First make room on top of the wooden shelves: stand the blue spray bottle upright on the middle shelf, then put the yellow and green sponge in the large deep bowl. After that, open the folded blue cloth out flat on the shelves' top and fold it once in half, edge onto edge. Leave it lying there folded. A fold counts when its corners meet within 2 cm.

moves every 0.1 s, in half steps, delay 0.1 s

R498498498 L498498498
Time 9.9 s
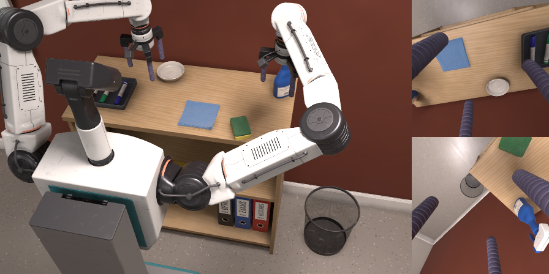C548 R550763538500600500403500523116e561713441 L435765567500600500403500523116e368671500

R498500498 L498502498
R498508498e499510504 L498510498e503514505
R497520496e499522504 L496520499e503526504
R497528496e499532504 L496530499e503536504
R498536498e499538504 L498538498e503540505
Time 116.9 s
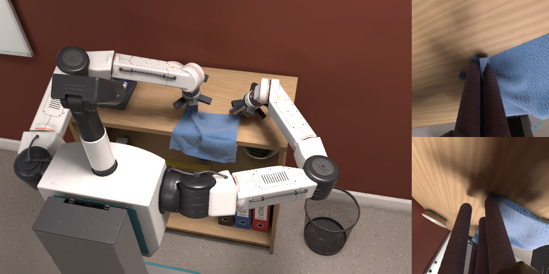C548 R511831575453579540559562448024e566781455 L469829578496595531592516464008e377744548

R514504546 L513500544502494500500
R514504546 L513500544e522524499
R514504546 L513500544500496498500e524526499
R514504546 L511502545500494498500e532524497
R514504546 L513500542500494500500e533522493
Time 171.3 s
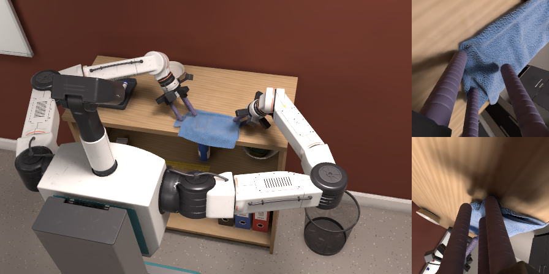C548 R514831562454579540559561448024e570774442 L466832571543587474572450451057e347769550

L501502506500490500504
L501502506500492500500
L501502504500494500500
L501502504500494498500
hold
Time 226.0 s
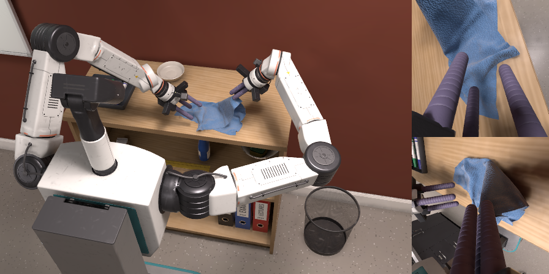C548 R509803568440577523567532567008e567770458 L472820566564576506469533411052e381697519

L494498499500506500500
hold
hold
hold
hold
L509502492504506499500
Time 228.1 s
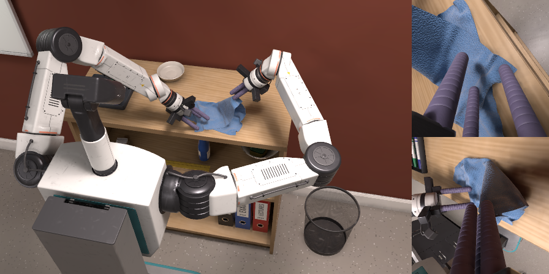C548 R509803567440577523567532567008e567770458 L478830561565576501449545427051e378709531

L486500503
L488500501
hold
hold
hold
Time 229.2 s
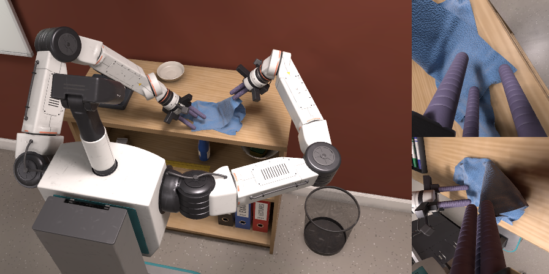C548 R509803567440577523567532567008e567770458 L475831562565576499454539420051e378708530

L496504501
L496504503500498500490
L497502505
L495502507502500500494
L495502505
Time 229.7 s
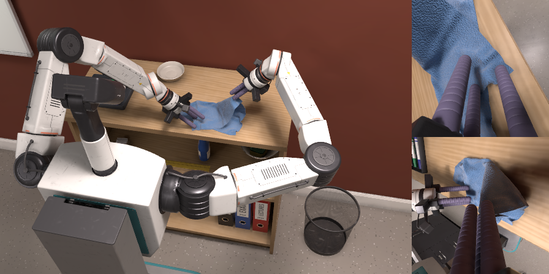C548 R509803567440577523567532567008e567770458 L475832563564577498456535417041e379708530

L495502505502500500493
L495502507
L495502507502500500493
L495502505
L495500505502500500494
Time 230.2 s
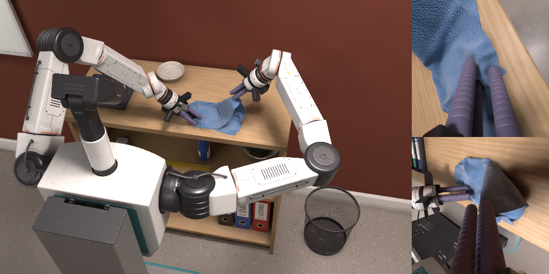C548 R509803567440577523567532567008e567770458 L474833565564576499456536418020e379709531

L495502507
L495502507502500500494
L495502505
L497500505
hold
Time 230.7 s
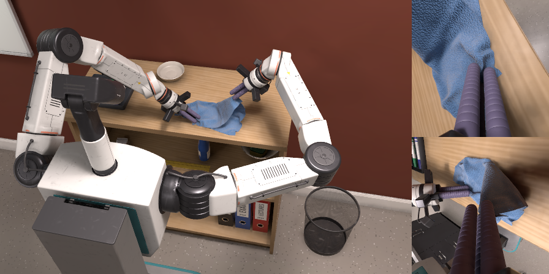C548 R509803567440577523567532567008e567770458 L473833567565576500456537418009e378710531

hold
L498500500502500502497
hold
L498500498500500500497
L496500499500500500495
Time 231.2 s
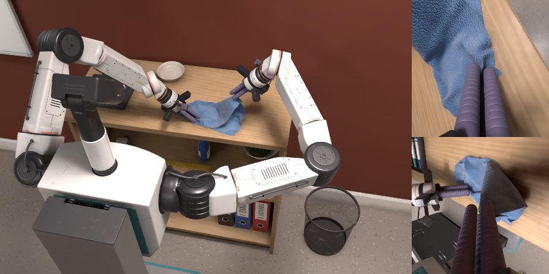C548 R509803567440577523567532567008e567770458 L473833567564577500456537419009e379709531

hold
L498498498
L498494498
L498488500
L496480501
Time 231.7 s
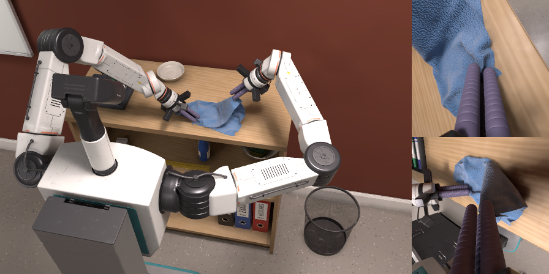C548 R509803567440577523567532567008e567770458 L473833568564577500456537418009e379709531

L496476501
L496474501
L494474501
L494474501
L495474503
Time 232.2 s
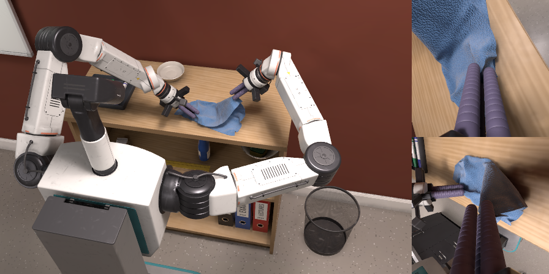C548 R509803567440577523567532567008e567770458 L473827568564577500456537418009e379705527

L496480501
L498486498
L498492498
hold
hold
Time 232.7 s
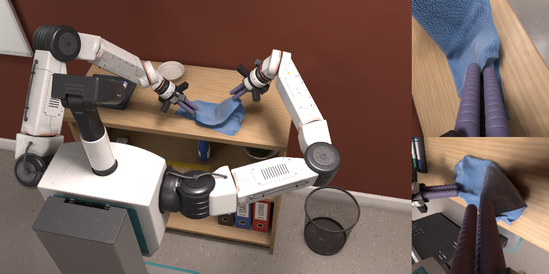C548 R509803567440577523567532567008e567770458 L472823569564577500456537419009e380702524

L497494505
R500498500500502500500 L496490511498504500500
R502498500500506500500 L496484519498506500500
R504498501500508500500 L496478528498508500500
R502498502502506500500 L496474531496510499500
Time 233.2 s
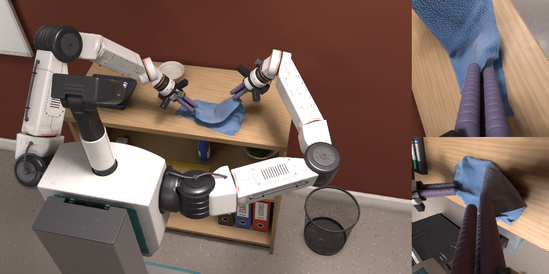C548 R509803568440577524568533566008e567770457 L472821572564577498454536419009e381702524

R502500502500506500500 L495474534496510499500
R505500503500508500500 L495474536496510499500
R505500503500508500500 L495474536496510501500
R504500501500506498500 L495474534496512501500
R506500501 L493474532498514500500
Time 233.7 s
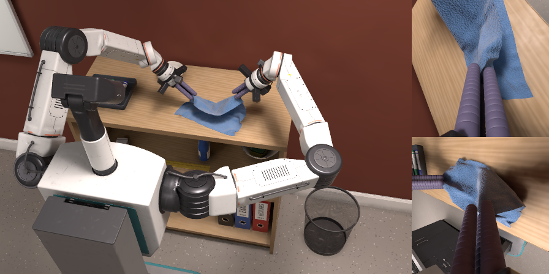C548 R511804569442576528572533561008e568770456 L471814582563577489446533423008e384704525

R507500503502502500500 L491474535500514498500e516528517
R507500505 L487474535500516498500e524530515
R507500505500500500500 L488476531500516500500
R505500503 L487478527500514500500
R502500502 L488484521500512500500
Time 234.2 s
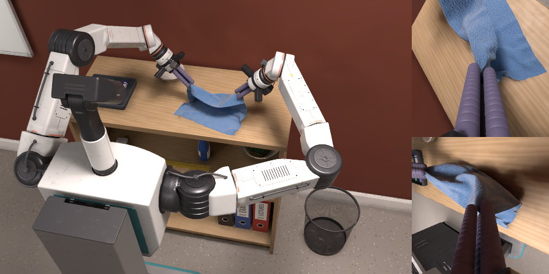C548 R514804570443576529573532560008e568770456 L469807591561576479435532431008e388710529

R502498500 L491486514e513522512
R500498498 L497492505500502500500
hold
hold
L496498499
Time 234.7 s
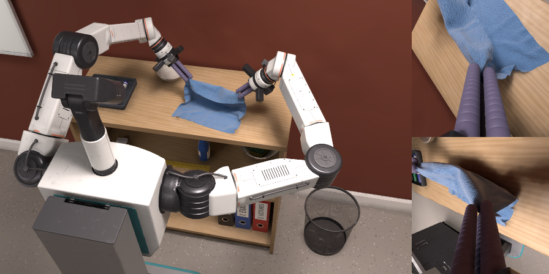C548 R515805571443577529573532560008e568770456 L468805595559577475431532435008e389714531

hold
hold
hold
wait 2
R496498501 L494496499
R495496503500498500500 L488494501
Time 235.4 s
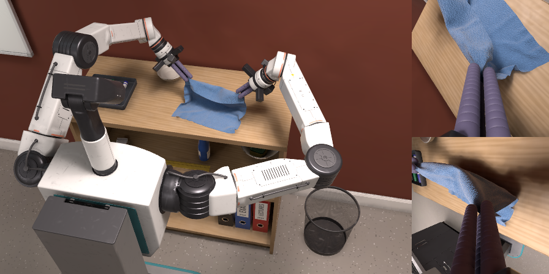C548 R514805571443577529573532560008e568770456 L467805595559576475431532435008e389714531

R495496503500494500500 L482492504
R493496506500494500500 L478490505
R493496506500494500500 L478488505502502500500
R493494506500494498500 L480490502
R495494505502494498500 L482492502
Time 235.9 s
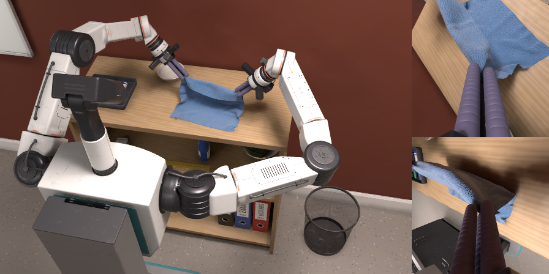C548 R513804572441576526571533563008e567770459 L463803596559577475431533435008e387712531

R495496503 L486494503e507506503
R496498499500498500500 L492494502e511508502
R498498498 Le507510505
L497498496
hold
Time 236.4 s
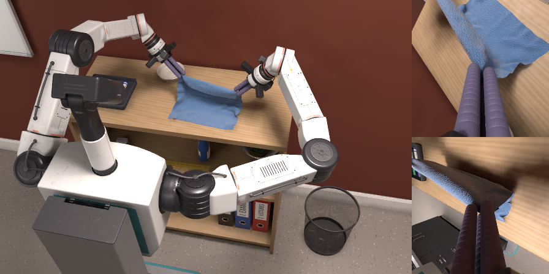C548 R513804573441577525569532565008e566770461 L461802597559577475431533436008e387712530

R498498498500500500490
hold
hold
hold
hold
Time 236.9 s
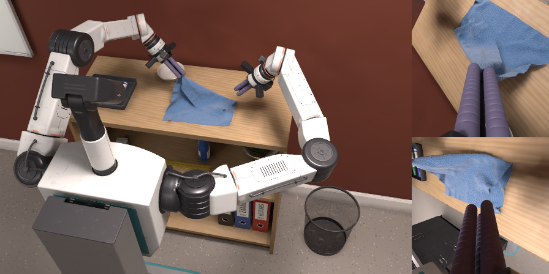C548 R513804573441577525569532565008e566770461 L461802597559577475431533436008e387711530

hold
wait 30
R491500494502504502500
R483502489503512504500
R483502489502512502500 L498500498
L496500499500498500500
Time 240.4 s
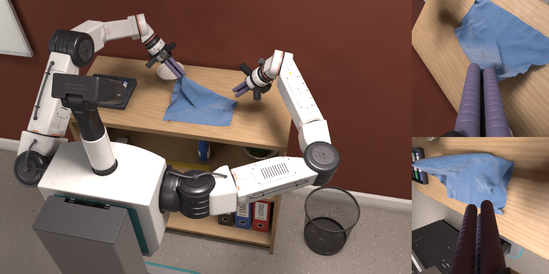C548 R511805572441576529572532562008e567771459 L461802597559577475431533436008e387712530

R494498499
L498498498
hold
hold
hold
hold
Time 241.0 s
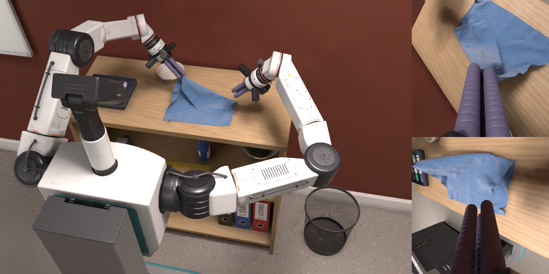C548 R510805572442576530572532561008e567771457 L461802597559577476431532435008e387711530

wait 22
R491500496502506502500 L494502501500498500500
R484504491503512504505 L491508504500496500500
R474506483505520505500 L487514507500492500500
R465508479506528507507 L482520510500488500500
R460510476508532509500 L480522512500486500500
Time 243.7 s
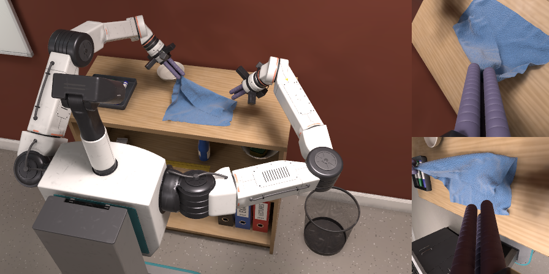C548 R507806570443574536577533555009e568772452 L460804599560577477433532433008e386712531

R458510474508532509509 L479524515502486500500
R460510476508532509500 L479524515502488500500
R461510478508532509510 L480524512500488500500
R459512482508528509500 L482520512500488500500
R459512488508524507500e499512494 L484518510500490500500
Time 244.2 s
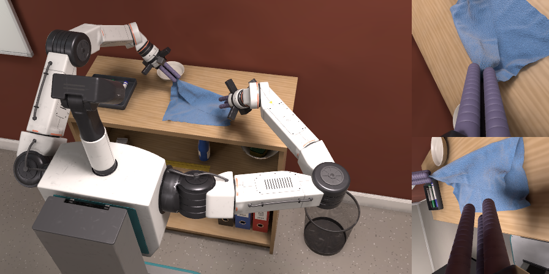C548 R497810564452566558588536531020e571772439 L454811602562577485442532425008e384713532

R460514494507524505500e497518507 L486516509500490500500
R459514498507524505500e496514519 L487512505502492500500
R455512501507522503490e496518529 L487506499502496500500
R456512503507520503500 L489504494500496500500
R456516505507520503500 L492502489
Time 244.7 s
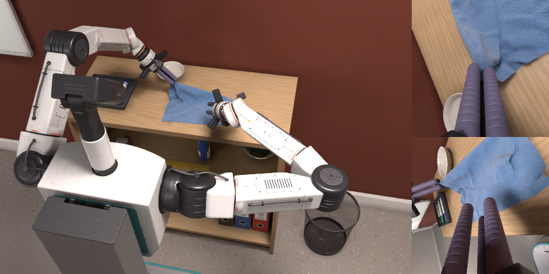C548 R486814563464560572591539514019e570775440 L451816604563577490448532421008e382713533

R456516505506522501500 L493500485
R456514503506522501500 L492498483
R454514506509522502500 L492496479
R450516506509524502500 L493496477
R446516505508526500500 L493496477
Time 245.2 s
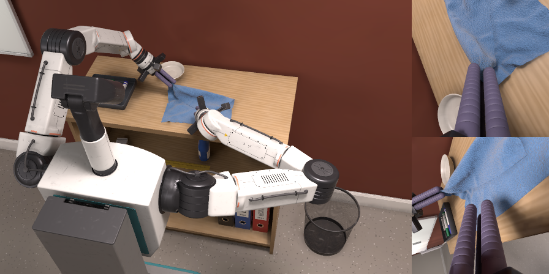C548 R473819564477554581591541498010e566785453 L449816601564577491449532420008e381710531

R444518506510528500500 L491498477
R440520507511530502500e440534605 L491496475
R447518503509526502500e447508597 L491496477
R462510502506518501500e456500573 L492496483
R480506500504510499500
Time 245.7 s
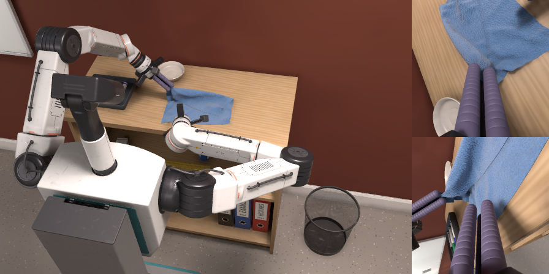C548 R459824566497547588587545479010e553795478 L448816595563577491449532420008e379706528

hold
R500500498
L499498496
hold
hold
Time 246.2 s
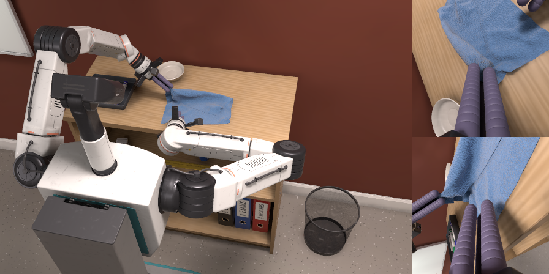C548 R456825566501545589586545476010e549795483 L448816594563577491449532420008e379705527

R497500505 L500494498
R494502511 L499488496
R490504519 L500482492
R485504526 L500478490
R484506530 L500472490
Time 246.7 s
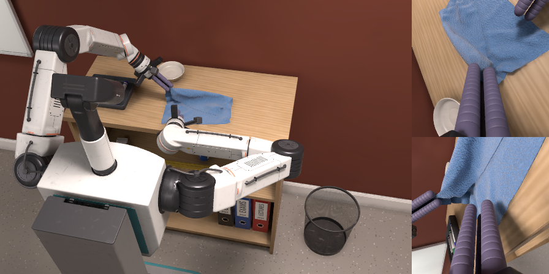C548 R455826569502545589586545476010e548796484 L448814593563577491449532420008e379704526

R482506532498500500500 L500470490
R484506532 L499474486
R485506528 L501478484
R490504521 L500484480
R492502512 L500488480
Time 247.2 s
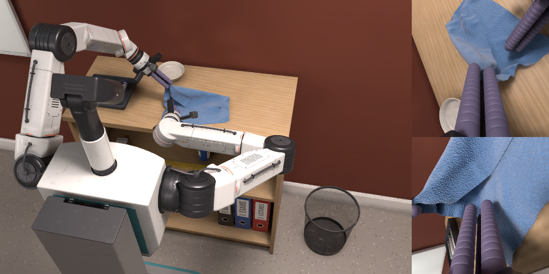C548 R451828578502546589586545475010e542797490 L448807590564577491449532420008e378699522

R495500505 L499492484
L499492488
R500498498
hold
hold
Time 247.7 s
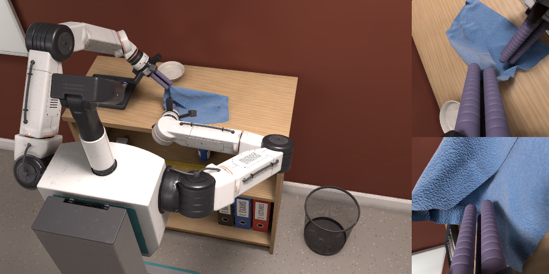C548 R450829580502546589586545475010e541798491 L448805587564577491449532420008e378696519

L498500498500498500500
hold
hold
hold
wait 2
R501500506
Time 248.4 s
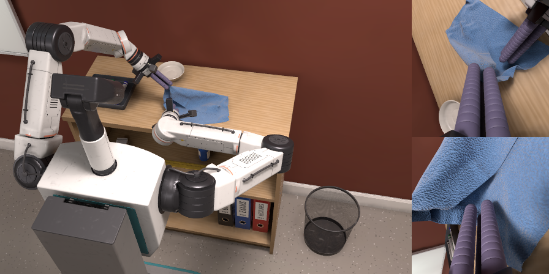C548 R450829580502546589586545475010e541797491 L448805587564577491450532420008e378696519

R503502514
R505504522502502498500
R508506527
R508504529
R510504529
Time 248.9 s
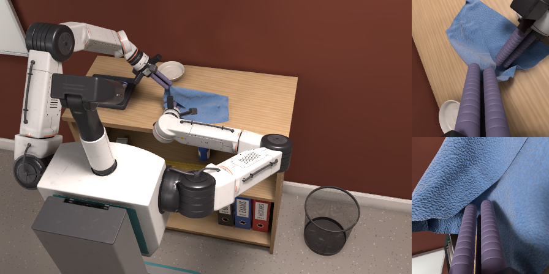C548 R451830585503545589586544475010e540798492 L448805587564577491450532420008e378696519

R514502526
R515500521
R512498520
R512500520 L498498498
R512504516e497510496 L495502505500494500500
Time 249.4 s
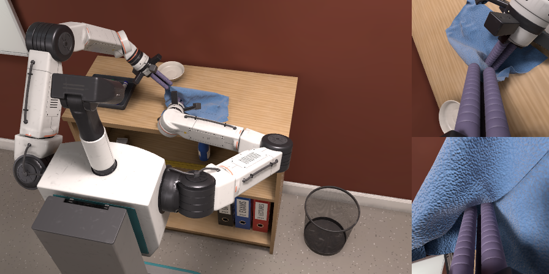C548 R455831592503545589586544475010e540798492 L448805587564577491450532420008e378696519

R506504511 L492506510500488500500
R503504505 L489510515500484500490
L485512517500482498500
R500502498 L486512513500486498500
L493506506
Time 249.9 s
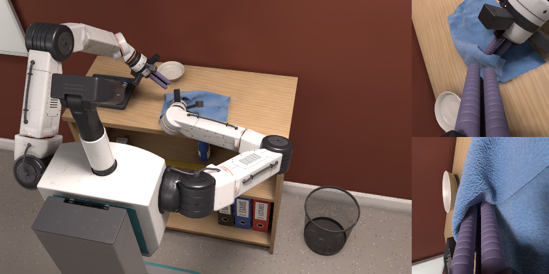C548 R456832595503545589586544475010e540799491 L446808590564576498459532414008e377697520

L498500500
R500498498
L500498498
hold
hold
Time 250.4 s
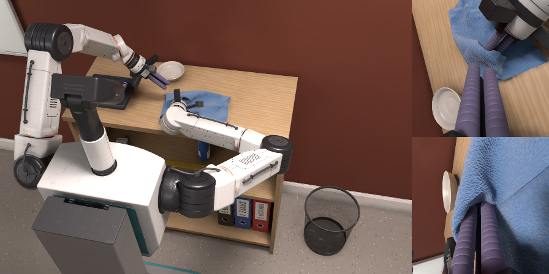C548 R456832595503545589586544475010e540799491 L445809591565576500462532413008e377697520

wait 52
R500500498
hold
R500502498500498502500
hold
R509502494500502500500
R521502492 L501500496500502500510
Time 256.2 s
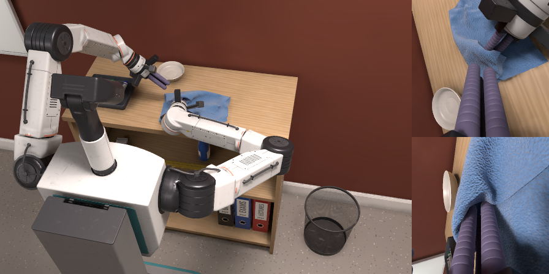C548 R457832595502545589586545476010e541799490 L445809591565576500462532413008e377697520

R534502487498504500500 L507504484500506498500
R545502482496508501500 L515508472499508496500
R547502482496508499500 L519512465499510496500
R547502482498508498500 L522516461501514496510
R549502481498508500500 L522516459501514494500
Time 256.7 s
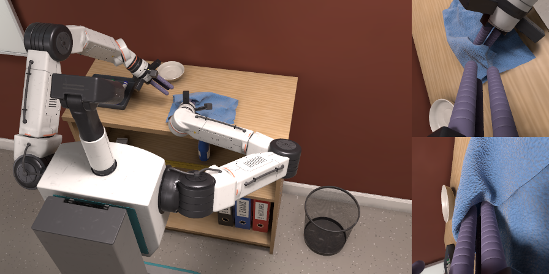C548 R467832592506546588585544471010e546797486 L449811585566575495456533416024e376698521

R547502482498508500500 L520514461499514494510
R547504482496508501500 L522514459499514494500
R547504482496508501500 L520514461499512496505
R539502483498506498500e513500477 L516510468499510496500
R528502488498504498500 L512508477499508496500
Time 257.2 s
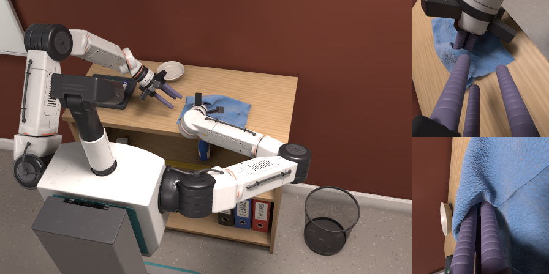C548 R480832587512548587582545464010e553794478 L455816575569571486448535422044e375700524

R515502493 L506504489
L501500496500502500500
hold
R500502498500502500500
hold
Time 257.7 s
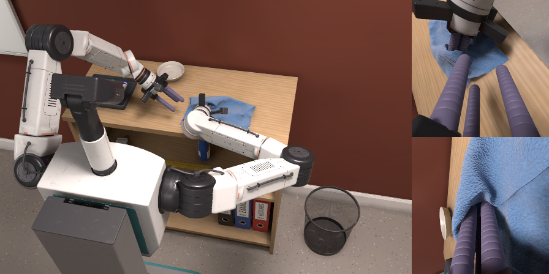C548 R483832586513548587582544463010e554794475 L456817573569571484446535424044e375701525

hold
R498500500500492500500
R498498500500484500500
R500496498500478500500
R498494498500474498500 L502502498500500500494
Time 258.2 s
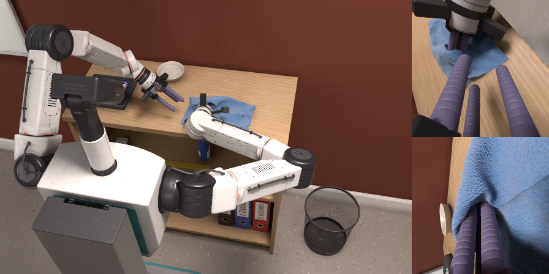C548 R483832587507548588584544470010e556794473 L456817573569571484446535424044e375701525

R498494500498472498500 L509512494502502500500
R498496500496474499500 L516526490502506500488
R498498500494476499500 L520536490500508500500
R498498500492476500500 L522538489500506500496
R500498498494480501500 L520536490500506500500
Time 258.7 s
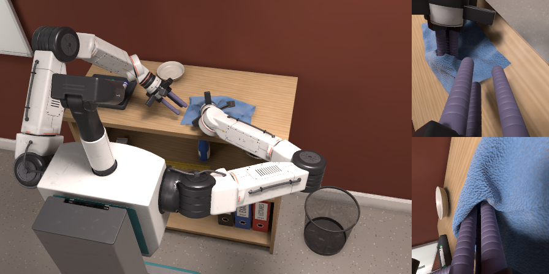C548 R482832587486551585590542489010e561789466 L461824571568571481442535426028e377705528

R497498496496484501500 L516532490
R498496498 L509526492502502500500
L499520496
L496512499
R498498500 L498508498
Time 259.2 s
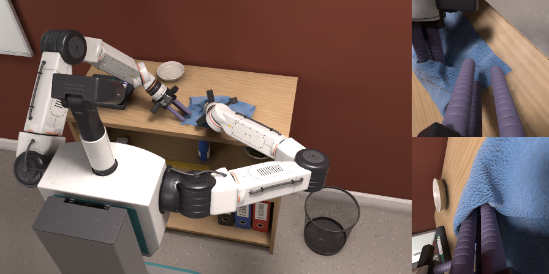C548 R483832587478553582590542496010e563785464 L464832570567571479440536428028e380711532

R498498509
R500496518 L498502498
R500496531
R500494541
R502490547
